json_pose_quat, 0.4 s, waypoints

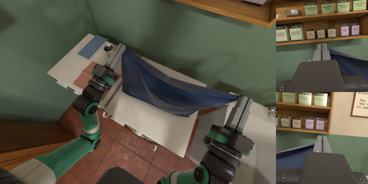R 461 -209 410, 97 0 25, 0 -100 0, 2. L 461 214 409, 97 -3 25, -3 -100 0, 2. Base. Camera 249 27 669, 32 18 -93, 48 -88 0
{"right": {"position": [0.461, -0.209, 0.410], "rotation": [0.000, -0.613, -0.001, -0.790], "gripper": 0.002}, "left": {"position": [0.461, 0.214, 0.409], "rotation": [0.014, 0.614, -0.010, 0.789], "gripper": 0.002}, "base": [0.000, 0.000, 0.000]}

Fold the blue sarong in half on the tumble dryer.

{"right": {"position": [0.518, -0.211, 0.359], "rotation": [0.001, -0.665, 0.000, -0.747], "gripper": 0.005}, "left": {"position": [0.518, 0.215, 0.359], "rotation": [0.001, 0.666, -0.001, 0.746], "gripper": 0.000}}
